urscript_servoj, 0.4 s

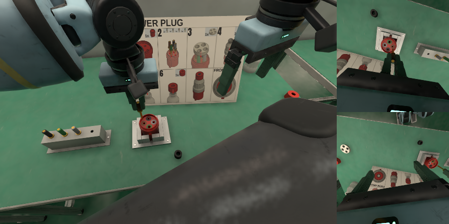R joints 25 126 24 135 129 -78 49, 313 -299 240, 0 0 -100, 0 100 0, 110. L joints 126 1 -88 90 100 -93 69, 425 -78 160, 0 0 -100, 34 94 0, 10. Torso joints 408. Camera 177 -35 454, 52 -28 -81, -48 -88 0
servoj([0.4329, 2.1966, 0.4114, 2.3644, 2.2589, -1.3598, 0.8634]) # right
rq_move(0) # right
servoj([2.2065, 0.0173, -1.5288, 1.5664, 1.7451, -1.6179, 1.2088]) # left
rq_move(231) # left
set_torso([0.408])

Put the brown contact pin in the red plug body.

servoj([2.1994, 0.0153, -1.5326, 1.5683, 1.7379, -1.6124, 1.2119]) # left
rq_move(255) # left
